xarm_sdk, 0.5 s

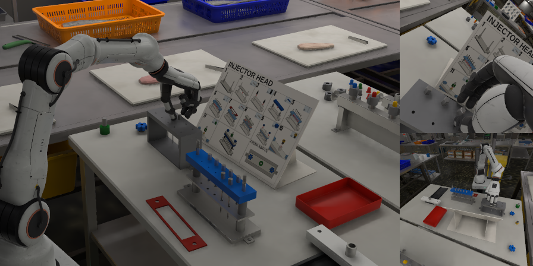R 729 171 993, 7 -1 -100, 98 -18 7, 24, tips 21 44 177, 34 89 178, 9 89 178, -14 57 94, -30 56 85. Base. Camera -425 -1088 1811, 62 63 -46, 72 -69 4
arm.set_servo_cartesian([729.1, 171.4, 993.1, 176.1, 0.1, 79.7])
arm.set_gripper_position(147)
arm.move_thumb(21.5, 43.9, 176.7)
arm.move_index(33.9, 88.5, 178.1)
arm.move_middle(9.3, 89.2, 178.0)
arm.move_ring(-14.5, 56.8, 93.8)
arm.move_little(-30.1, 55.6, 84.9)
base.move(0.0, 0.0, 0.0)

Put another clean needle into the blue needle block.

arm.set_servo_cartesian([729.2, 171.4, 991.9, 176.1, 0.1, 79.7])
arm.set_gripper_position(19)
arm.move_thumb(21.6, 54.4, 176.8)
arm.move_index(34.0, 76.8, 178.3)
arm.move_middle(9.3, 78.3, 178.1)
arm.move_ring(-14.5, 56.7, 93.8)
arm.move_little(-29.8, 55.2, 84.6)
base.move(0.0, -0.1, 0.0)
